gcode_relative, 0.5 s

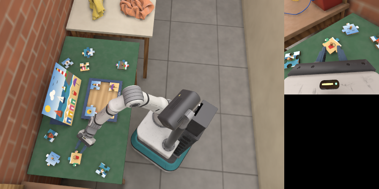R 374 521 82, 7 79 -60, 100 -8 1, 34. Base. Camera -77 502 1560, 21 -33 -92, -82 -57 1

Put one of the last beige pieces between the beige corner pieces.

G91 G1 X-1.2 Y17.9 Z-20.4 A-0.1 B0.2 C-1.6 S34.5
